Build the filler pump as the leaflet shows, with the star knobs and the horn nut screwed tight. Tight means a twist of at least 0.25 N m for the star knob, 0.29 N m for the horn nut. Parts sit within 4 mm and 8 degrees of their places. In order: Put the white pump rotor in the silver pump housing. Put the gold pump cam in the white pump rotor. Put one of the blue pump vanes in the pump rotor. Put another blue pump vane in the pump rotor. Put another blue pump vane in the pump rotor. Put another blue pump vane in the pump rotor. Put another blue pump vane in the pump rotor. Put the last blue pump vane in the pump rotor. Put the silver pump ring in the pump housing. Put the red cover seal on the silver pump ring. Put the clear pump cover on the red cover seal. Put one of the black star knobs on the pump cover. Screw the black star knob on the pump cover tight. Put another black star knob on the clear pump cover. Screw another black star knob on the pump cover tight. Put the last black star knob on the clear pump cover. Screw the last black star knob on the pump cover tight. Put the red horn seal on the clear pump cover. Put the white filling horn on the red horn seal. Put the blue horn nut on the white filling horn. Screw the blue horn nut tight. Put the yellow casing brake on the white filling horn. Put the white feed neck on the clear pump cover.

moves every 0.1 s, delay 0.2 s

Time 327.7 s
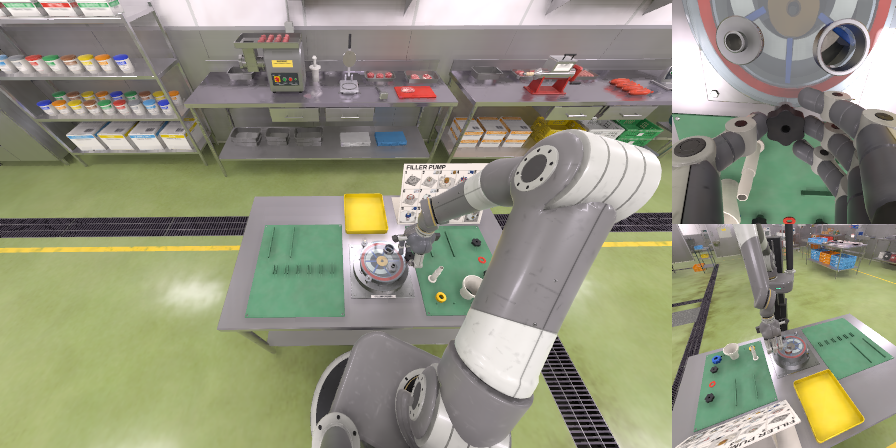C553 R574702355500600500517500599031t500473676i530522677m500528678r470521677e571551300

R499500500500545500500
R499501500499545500500
R499500501499545500500
R500500501500544500500
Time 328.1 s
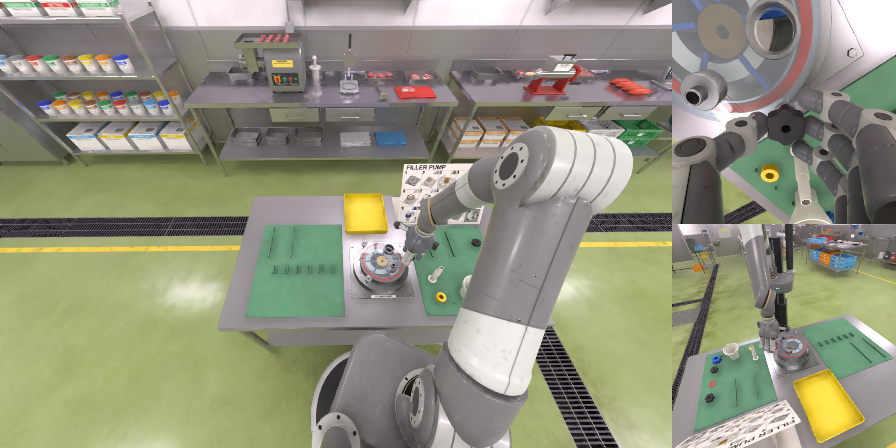C553 R573702355500600500576500565031t500473676i530521677m500528679r470520677e564551302

R500500500500536500500
R500500500500525500500
R500500500500513500500
hold
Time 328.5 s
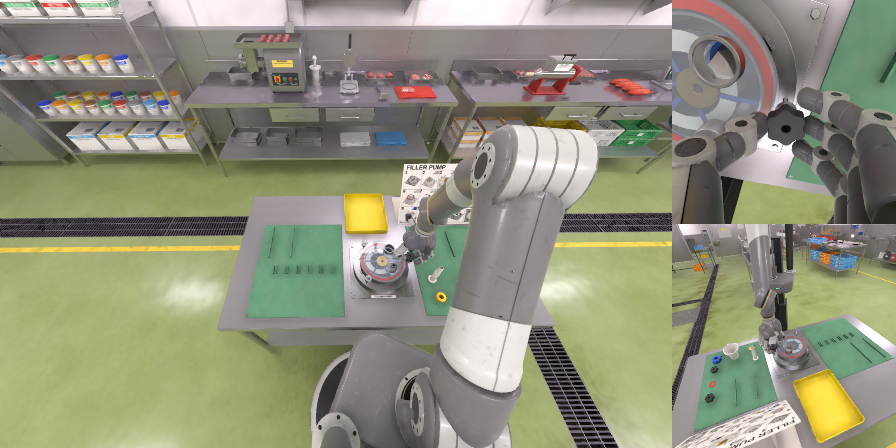C553 R573702356500600500599500511031t500473676i530521677m500529679r470520677e558551303

hold
R500500500500509500500
R500500500500521500500
R500500500500532500500
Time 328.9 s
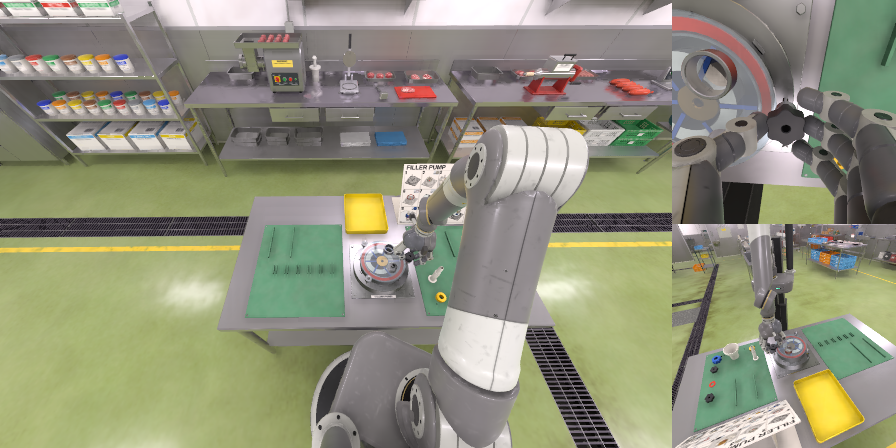C553 R573702356500600500600500502031t500473676i530521677m500528679r470520677e557551304

R501500499500541500500
R501500499500545500500
R500500500500545500500e485503503
R500500500500545500500
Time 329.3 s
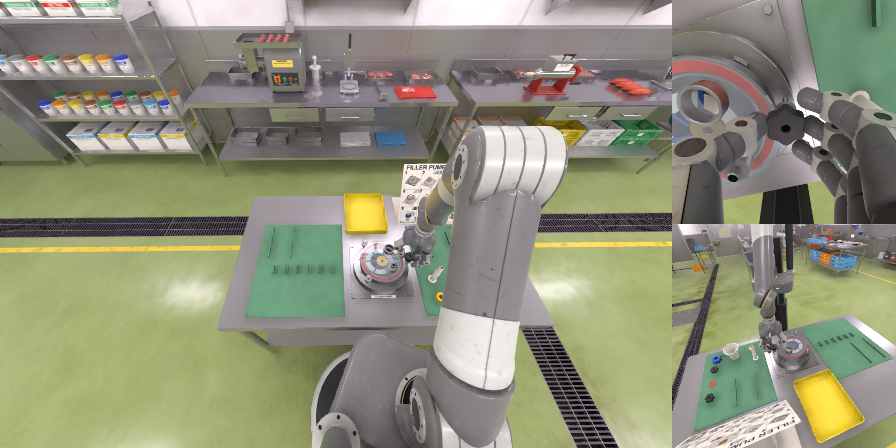C553 R573702356500600500587500450031t500473676i530521677m500528679r470520677e550552305

R500500499500545500500
R500500499500545500500
R501500499500545500500
R501500499500545500500
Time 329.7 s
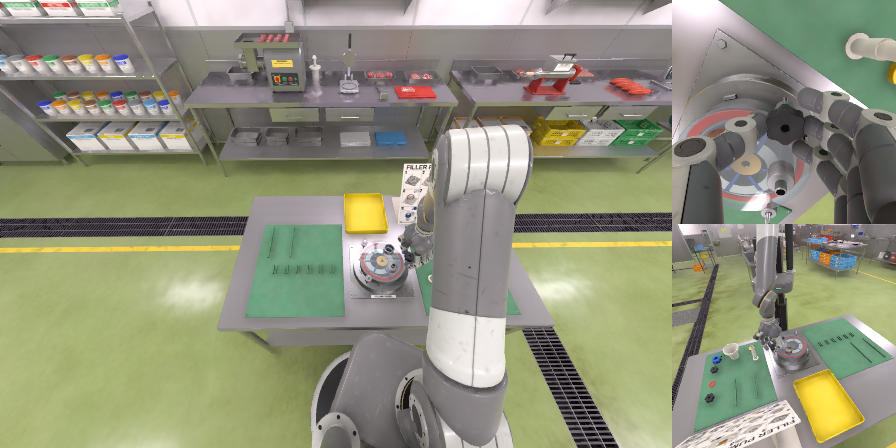C553 R573702357500600500535500406031t500473676i530521677m500528679r470520677e542553306

R500500499500544500500
R500501499500536500500
R500500499500525500500
R500500499500513500500
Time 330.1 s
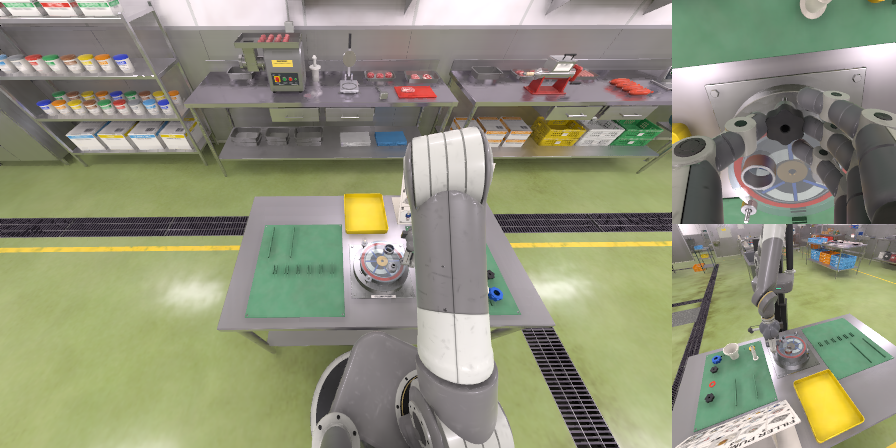C553 R574702357500600500469500405031t500473676i530521677m500528679r470520677e534556308

hold
hold
Rt500506499m500492498
Rt500502499m500497499
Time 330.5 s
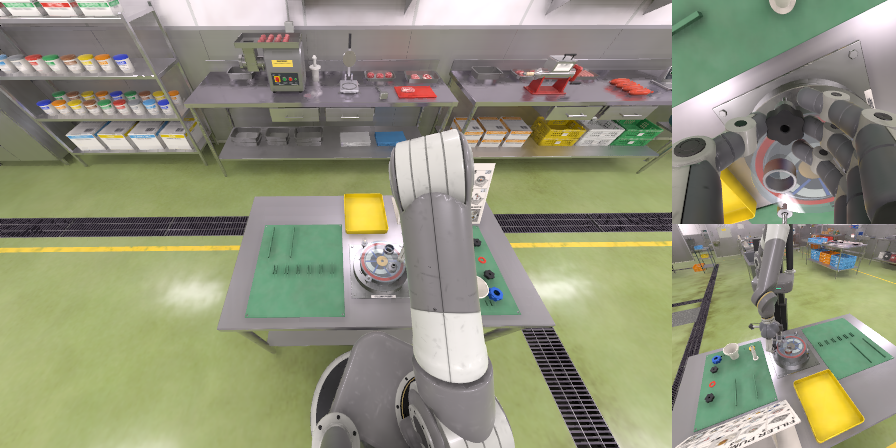C553 R574702357500600501453500412032t500472676i530521677m500528679r470520677e532557309

Rt500499500i500501500m500501500r500501500
Rt500498500i500503500m500502500r500503500
Rt500497500i500504500m500504500r500504500
Rt500496500i500505500m500505500r500505500
Rt500490500i500511501m500507500r500511501
R500500500t500493500i500510501m500504500r500511501
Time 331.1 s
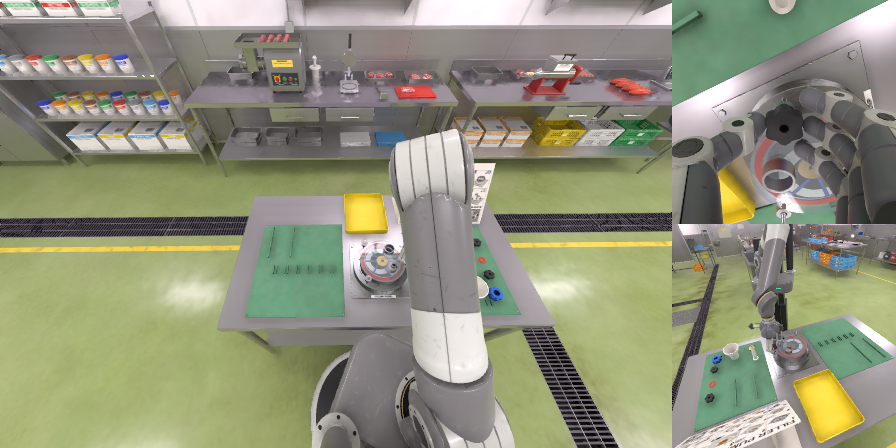C553 R574702357500600500453500412039t500469676i530525677m500532679r470524677e532557309

Ri500508501
Rm500500499
hold
Rr500501500
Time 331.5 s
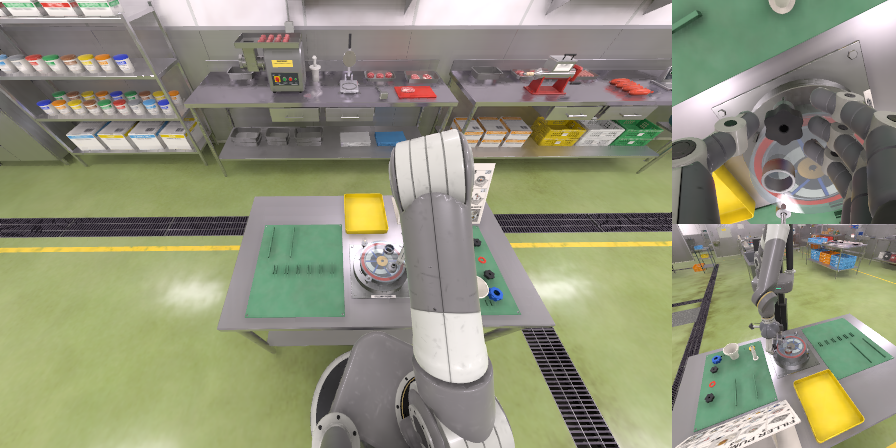C553 R574702357500600500453500412050t500462676i530535678m500535678r470535678e532557309

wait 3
R500500500500489500500
R500500500500476500500
R500500500500463500500e518493497
R500500500500454500500
R500500500500449500500
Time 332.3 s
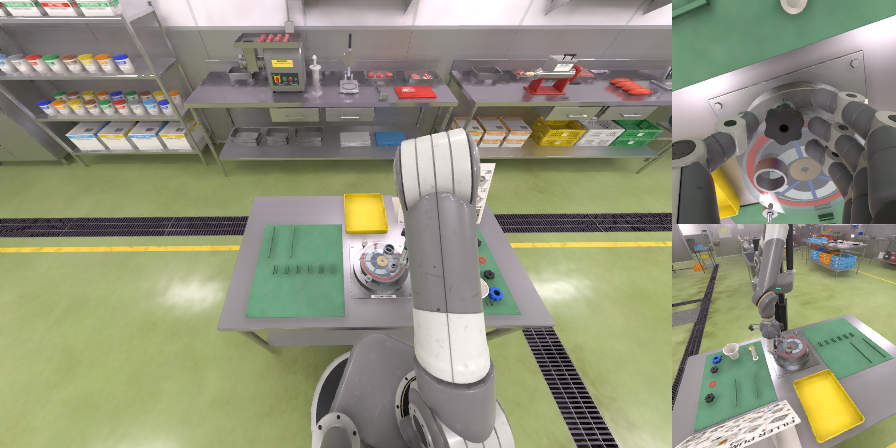C553 R574702357500600500477500403050t500462676i530535678m500535678r470535678e537555308

R499500500500449500500
R499499500500449500500
R500499499500449500500
R500500499500449500500e525496494
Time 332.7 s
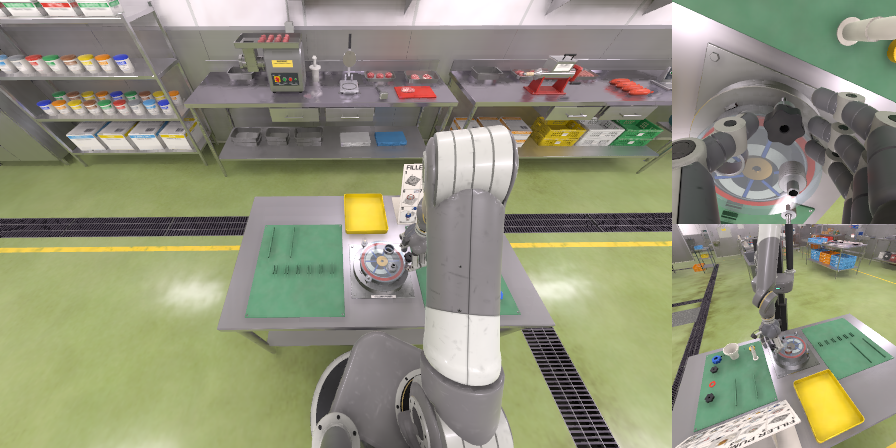C553 R573703357500600500551500414050t500462676i530535678m500535678r470535678e546552306

R500500500500449500500
R501500500500449501500
R500500499500449501500
R500500499500449500500
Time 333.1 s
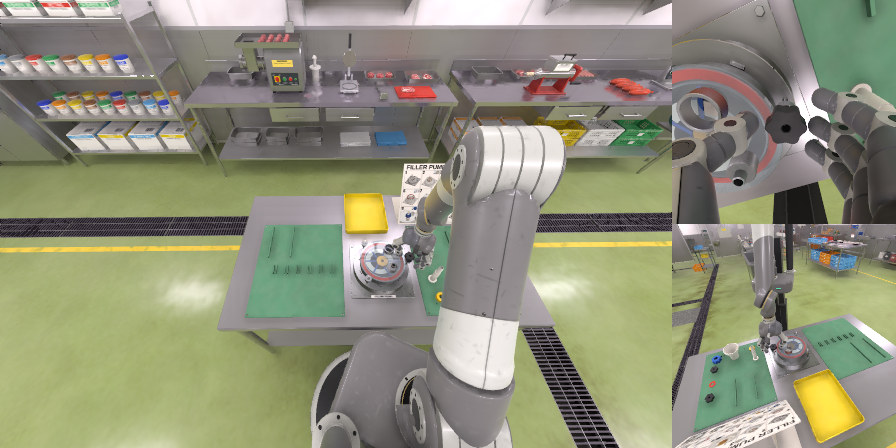C553 R573702356500600500597500477050t500462676i530535678m500535678r470535678e556551304

R500500499500449500500
R500500500500449500500
R500500500500449500500
R500500499499449500500
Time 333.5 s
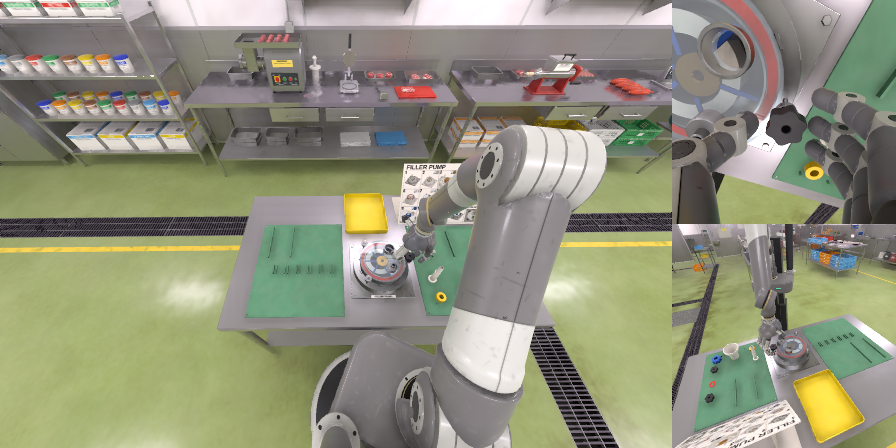C553 R573702355500600500585500553050t500462676i530535678m500535678r470535678e564551302

R501500499499449500500
R501500500500449501500
R501500500500449501500
R501500500500449500500
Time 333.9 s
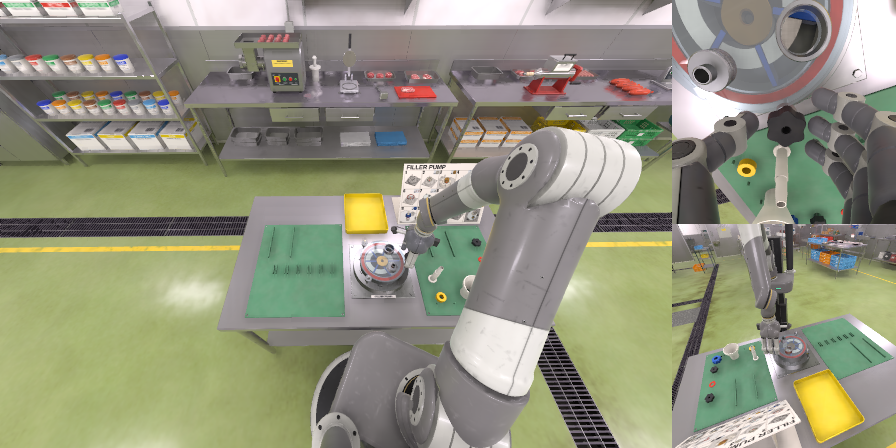C553 R574702355500600500522500598050t500462676i530535678m500535678r470535678e573551300

R500500500500449500500
R500500500500449500500
R501500500500449500500
R501500500500449500500
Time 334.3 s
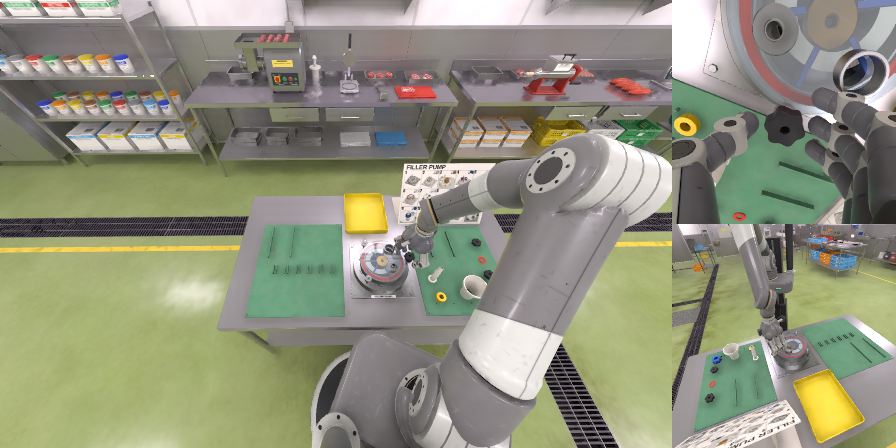C553 R574702355500600500445500584050t500462676i530535678m500535678r470535678e581553298

R500500501500449500500
R500500500500449500500
R500500500500449500500
R500500500500448500500
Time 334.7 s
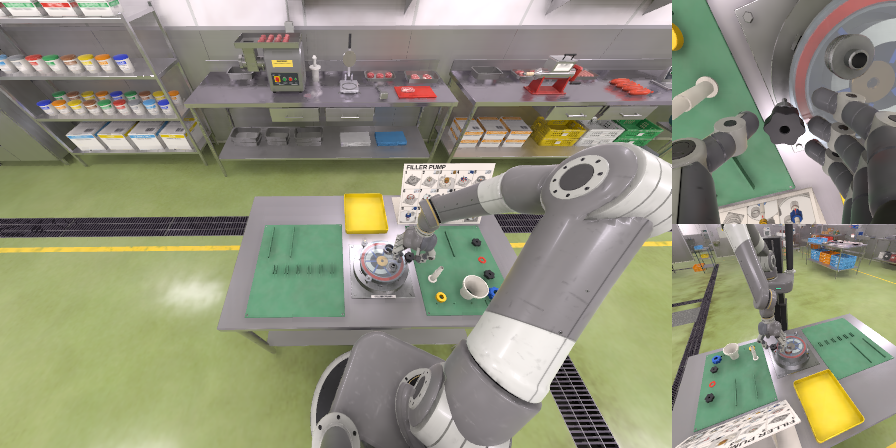C553 R575702356500600500402500520050t500462676i530535678m500535678r470535678e588556296

R499500500500448500500
R500500500500449500500
R500500500500451500500e517510496
R500501500500460500500
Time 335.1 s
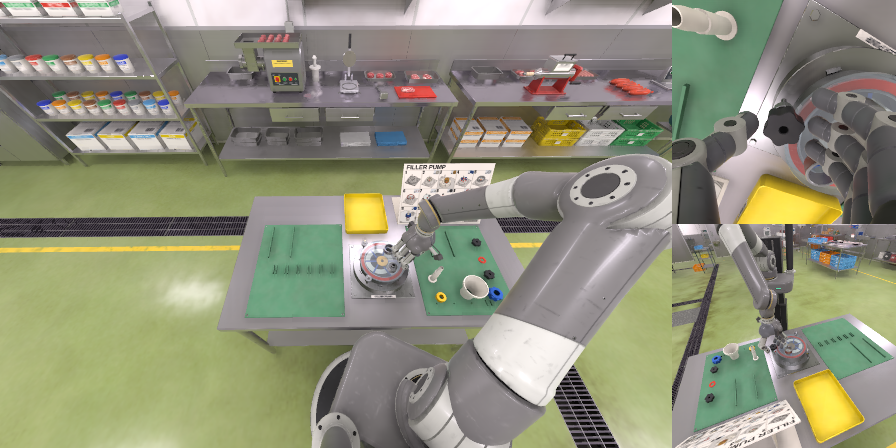C553 R575702356500600500412500452050t500462676i530535678m500535678r470535678e594558294

R500501501500471500500
R499500501500485500500
hold
hold
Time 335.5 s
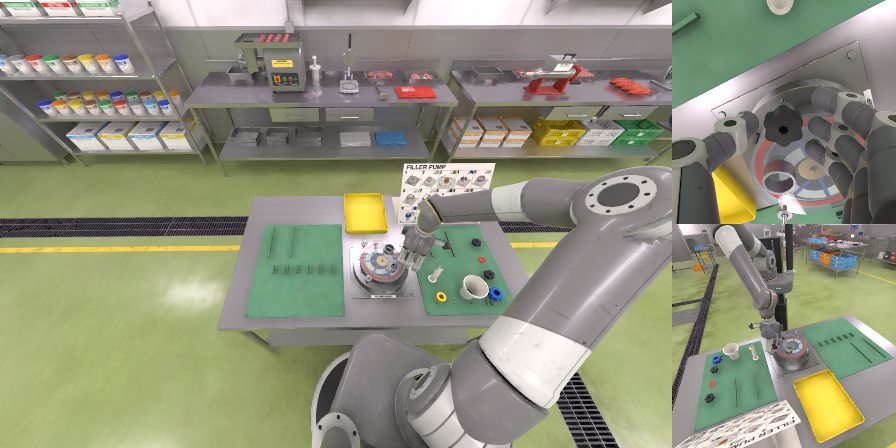C553 R574702357500600500456500410050t500462676i530535678m500535678r470535678e599561293

hold
hold
Rt500505500i500495500m500496500r500496500
Rt500513500i500488500m500488500r500488500
Rt500513500i500488500m500488500r500488500
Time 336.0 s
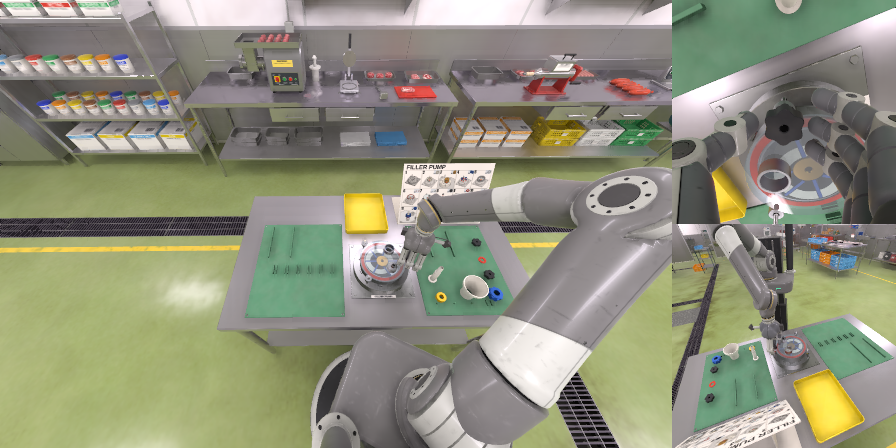C553 R574702357500600500459500409048t500463676i530534678m500535678r470535678e599561293

Rt500503499i500498500m500499500r500499500
Rt500505498i500499499m500498499r500499499
Rt500510496i500497498m500495498r500497498
Rt500513496i500494498m500493498r500494498
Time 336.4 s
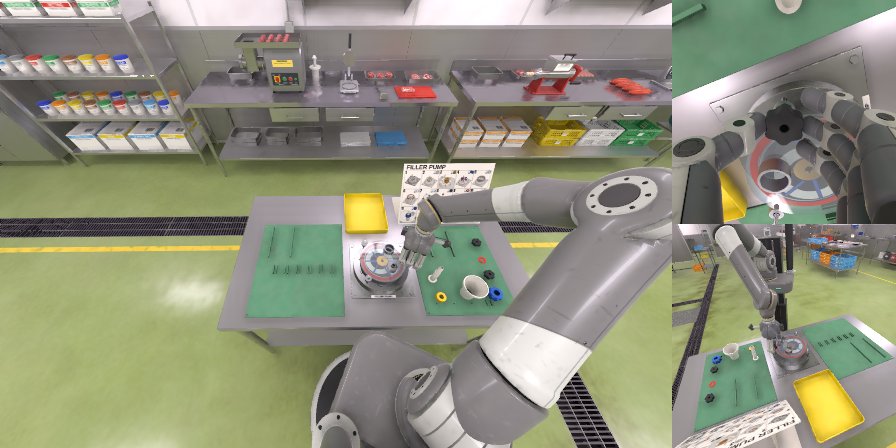C553 R574702357500600500459500409034t500471676i530526678m500528678r470527678e599561293

R500500499m500493498r500496499
Rt500512497i500496500m500491498r500497500
Ri500497500m500490498r500497500
Rt500512496
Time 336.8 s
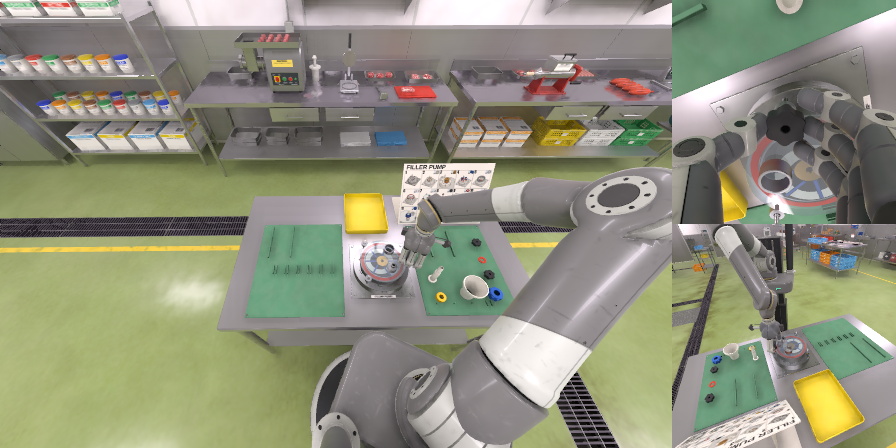C553 R574702357500600500459500409031t500473675i530520676m500528678r470521676e599562293

R500500498500501500500
R500500498500507500500
R500500498500516500500
R500500498500526500500
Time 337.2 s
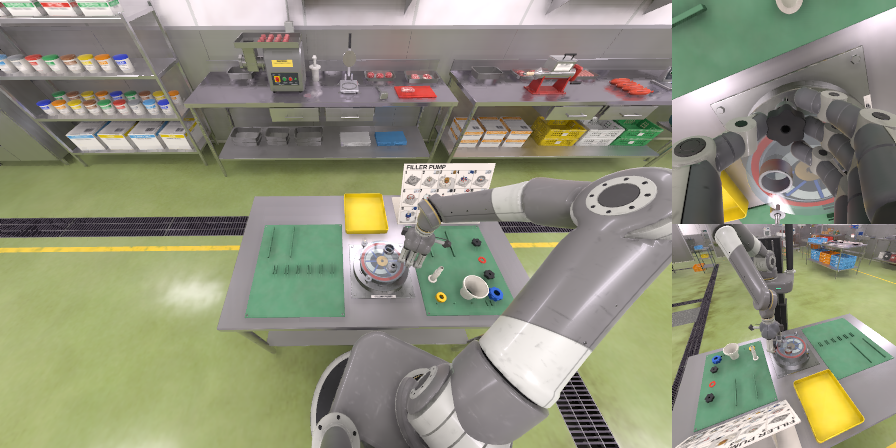C553 R574702357500600500458500409031t500474675i530518676m500528678r470519676e599561293

R500500498500533500500
R500500498500536500500
R500500498500536500500
R500500498500530500500
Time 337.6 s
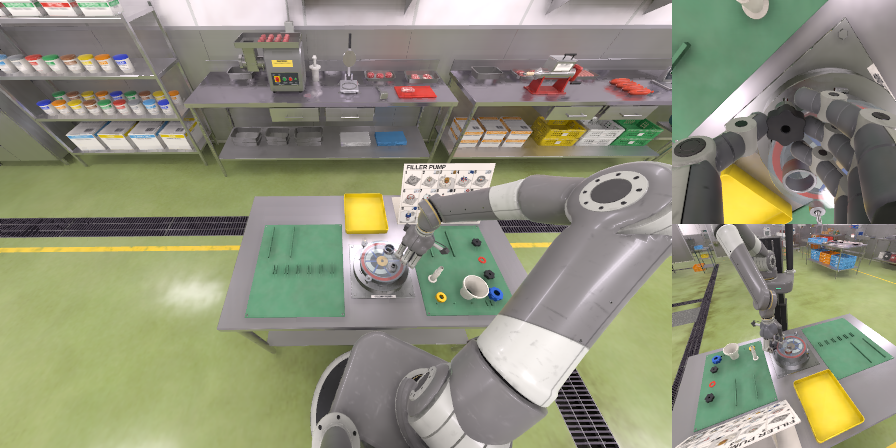C553 R575702357500600500420500439031t500474675i530518676m500528678r470519676e596559294

R499500498499521500500t500512496i500499500m500488497r500499500
R499500498499511500500
R499500498500504500500
hold
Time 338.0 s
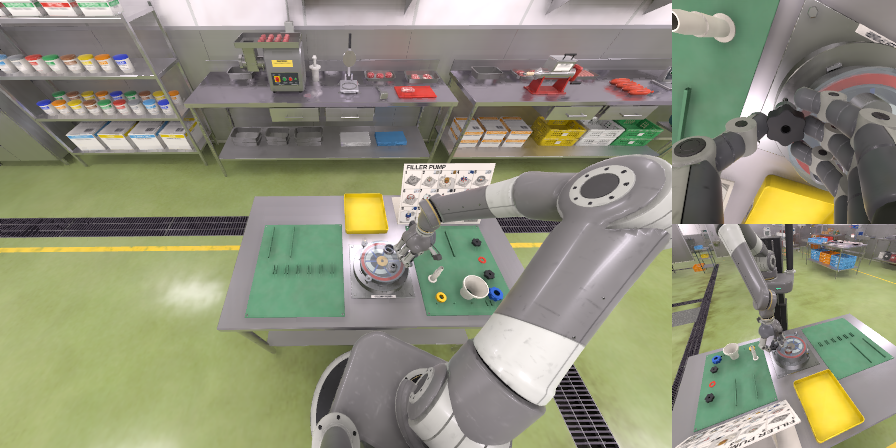C553 R575702356500600500405500468031t500474675i530518676m500528678r470519676e593558295

hold
R499499498500508500500
R499499498500517500500
R499499498500526499500
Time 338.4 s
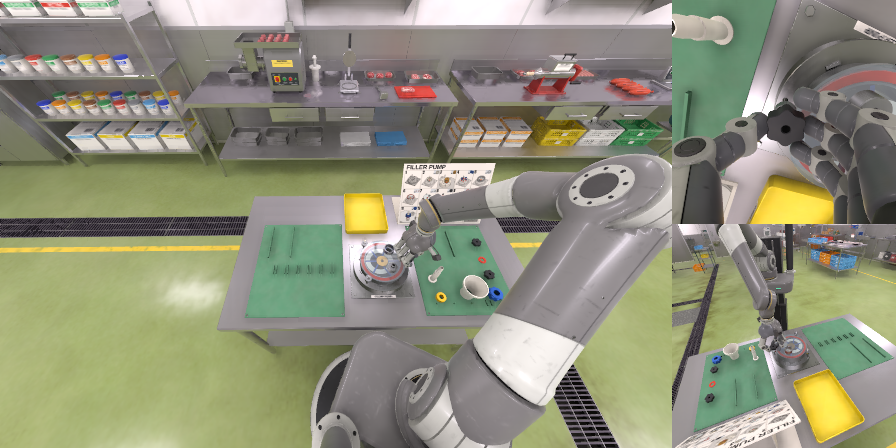C553 R575702356500600500404500473031t500474675i530517676m500528678r470518676e592558294

R499499498500533499500
R498499498500536500500
R498499498500535500500
R498499498500529500500
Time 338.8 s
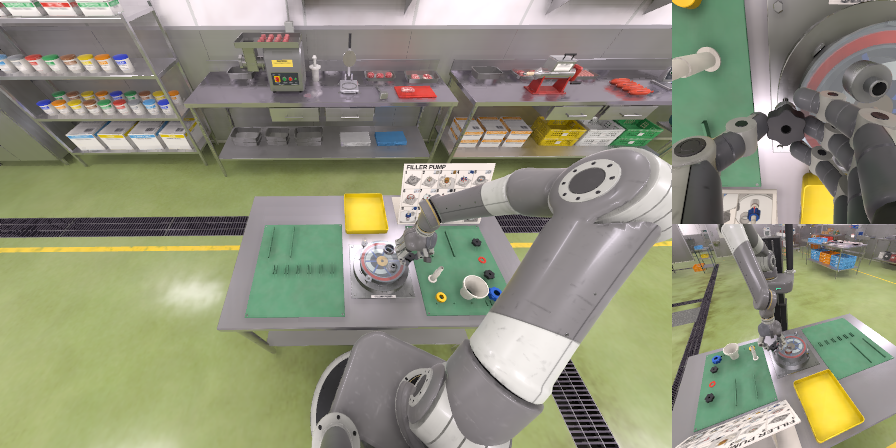C553 R575702356500600500402500519031t500474675i530517676m500528678r470518676e588555296

R498499499500521500500e496498501
R498499499499512500500
hold
hold
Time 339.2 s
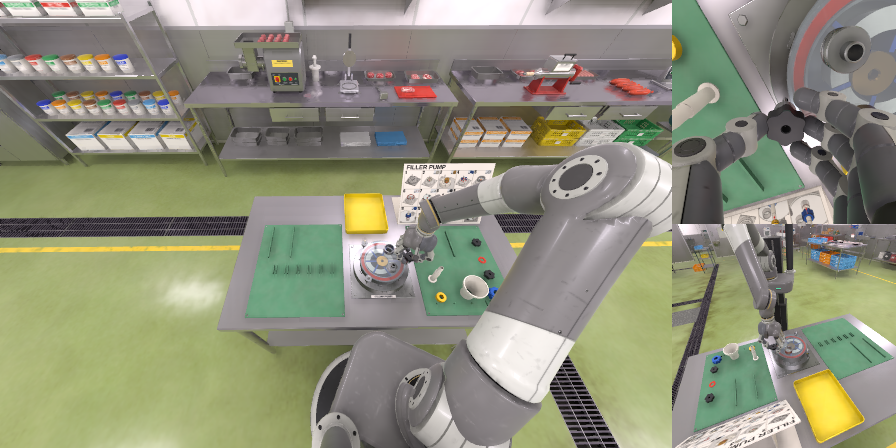C553 R575703355500600500413500549031t500474675i530517676m500528678r470518676e585555297

R498499499500508500500
R498499499500517500500
R498499499500526500500
R498500499500533500500
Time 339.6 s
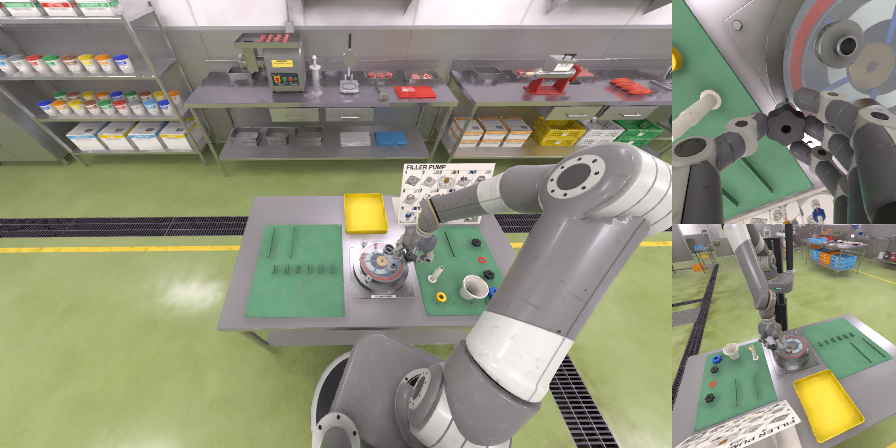C553 R575703355500600500420500560031t500474675i530517676m500528678r470518676e584554297

R498500500500536500500
R498499500500535500500
R498499500500529500500
R498500500500521500500
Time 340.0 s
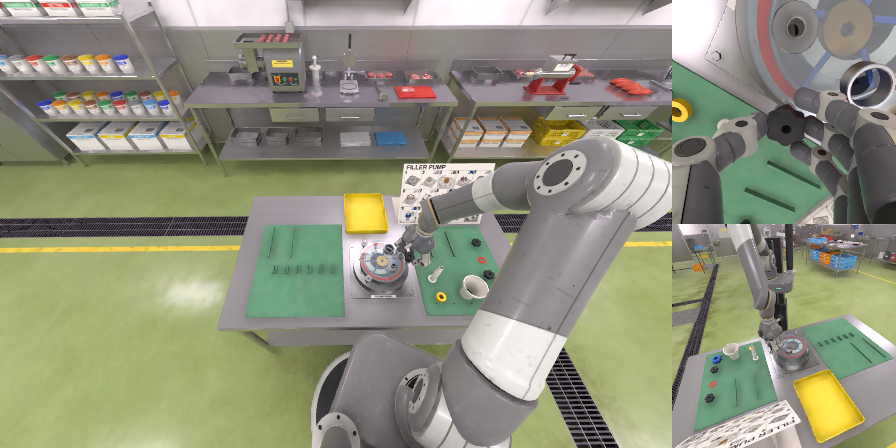C553 R575703355500600500460500592031t500474675i530517676m500528678r470518676e579553298

R498500500500511500500
hold
hold
R498499500500508500500
